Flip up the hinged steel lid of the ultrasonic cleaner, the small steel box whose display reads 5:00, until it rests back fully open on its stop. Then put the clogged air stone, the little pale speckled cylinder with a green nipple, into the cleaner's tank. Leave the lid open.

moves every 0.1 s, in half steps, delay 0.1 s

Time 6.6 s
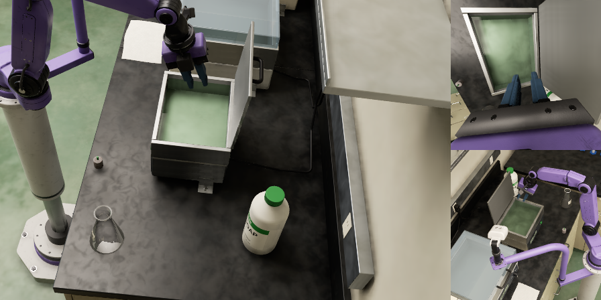C552 R506724466532595504595468503024e421662471

R402552477503488515500
R402552477503488515500
R404556475504488517500
R405558477504488517500
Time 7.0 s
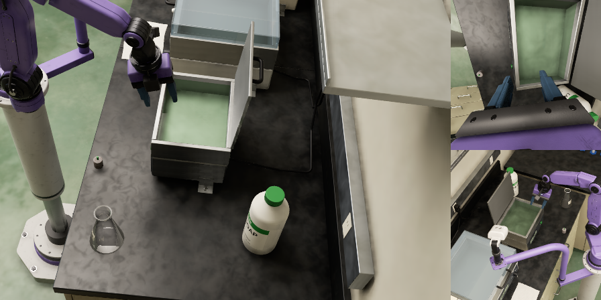C552 R484736461521597510597478511056e409661468

R409562476504488517500
R414568476503488515500e486502480
R420576474502488516500
R427578473502488516500
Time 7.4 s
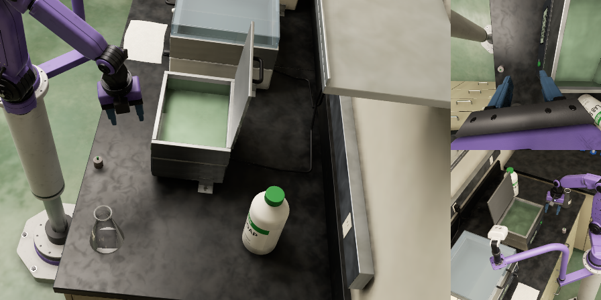C552 R464750456509599514597489520056e403661465

R434580476503490515500
R440578479505490514500
R454566484501494509500
R470546489
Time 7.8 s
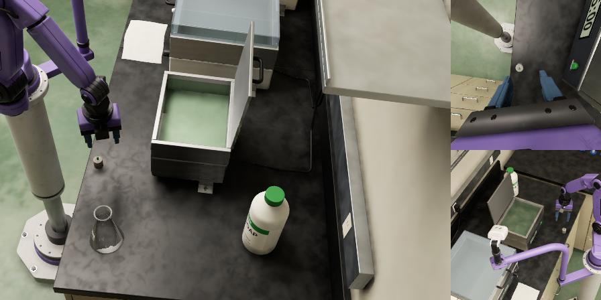C552 R449768450496598517596499528056e408663459

R487524495
R496510498500500500500
hold
hold
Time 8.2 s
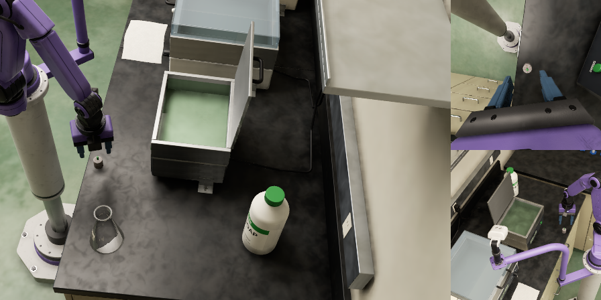C552 R445774449495598517596500529056e412664457

hold
R502522506
R501546509
R498558511
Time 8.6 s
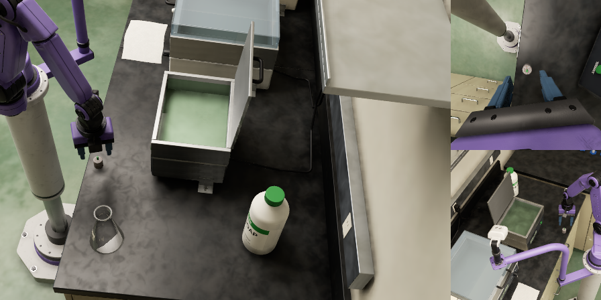C552 R445778450495598517596500529056e413665456

R498556511
R499548508
R499538506500500500462
R498524504
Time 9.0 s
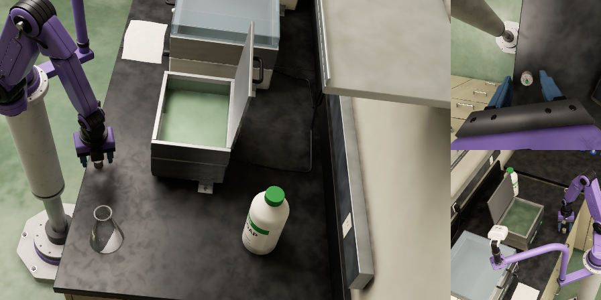C552 R445789452495598517596500529056e425670452

R500510503
hold
hold
hold
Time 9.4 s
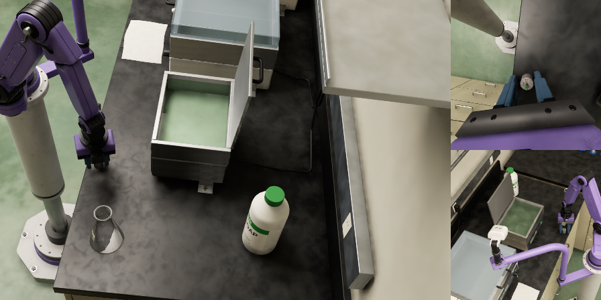C552 R445792452495598517596500529024e428672451

hold
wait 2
R507476503
R516448508
R525426511
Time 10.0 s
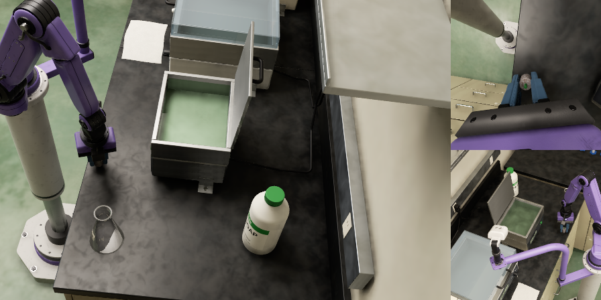C552 R446786453495598517596500529024e423669454

R532414514
R539408517
R544408517
R548412520
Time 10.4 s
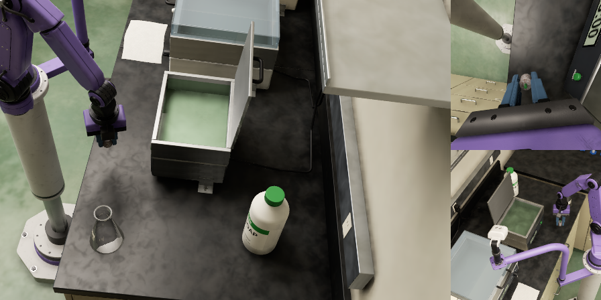C552 R453769456495598517596500529024e414664460

R554416520
R562420522
R569426524
R576438527e537506503
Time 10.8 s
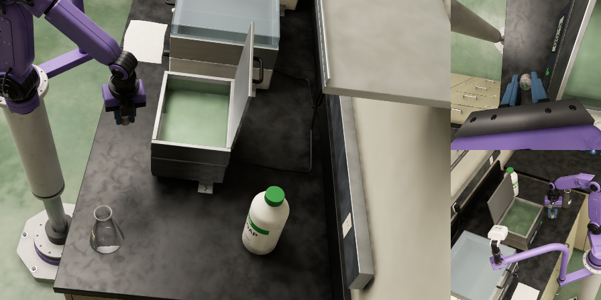C552 R468749461495598517596500529024e412662466

R584452528
R593476530
R597500529
R590528527
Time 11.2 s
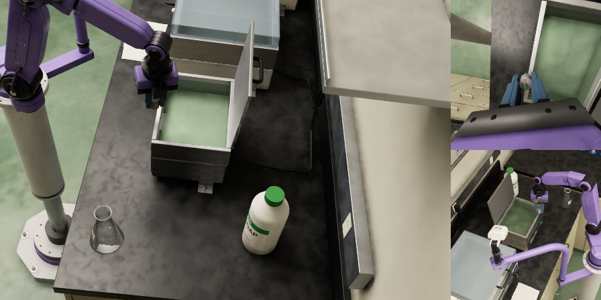C552 R485742467494598517596501529024e422664467

R582552522
R569570517
R554576513
R535568507
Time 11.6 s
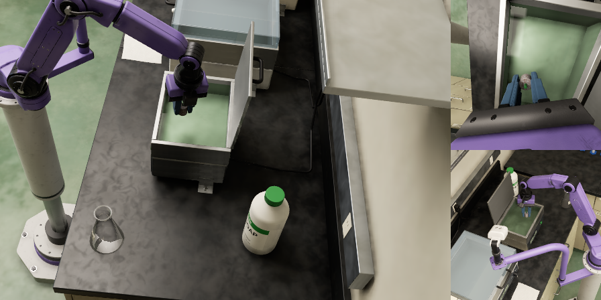C552 R501754471494598517596501529024e441670468

R521554505
R511540502
R506528501499500498526
R502516499
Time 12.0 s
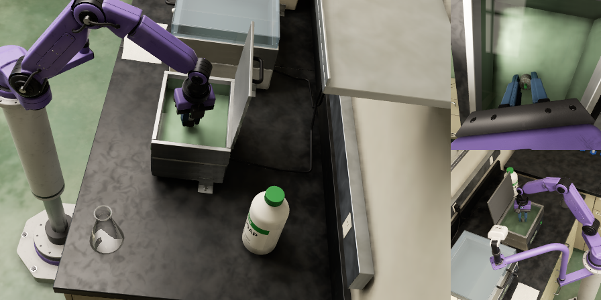C552 R505765472495598517596500529024e450676468

R500508500
hold
hold
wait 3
R500474500
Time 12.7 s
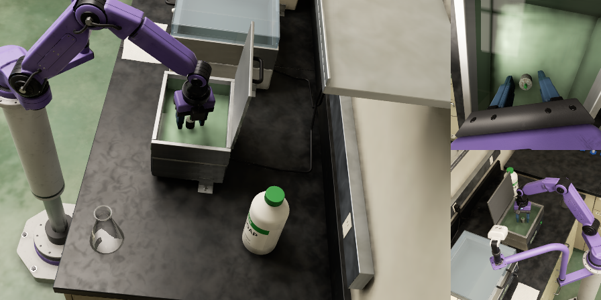C552 R506767472495599517596500529050e451676468

R500446500
R500424500
R496414501
R488410501
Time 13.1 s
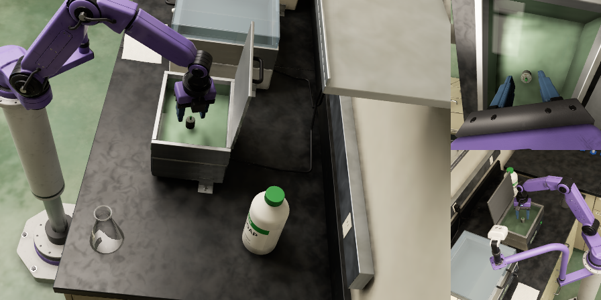C552 R505757472495599517596500529050e447673469

R481412501
R477420502
R474430501
R477450502
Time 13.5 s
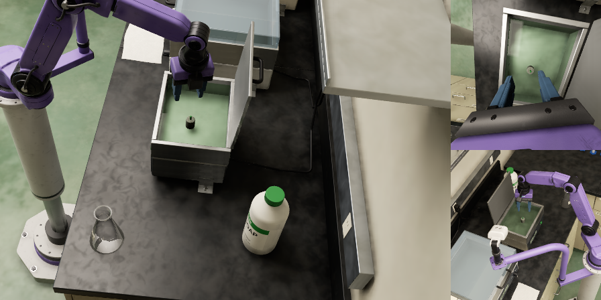C552 R502737473496599516596500529050e438668470

R484468502
R493484500
hold
hold
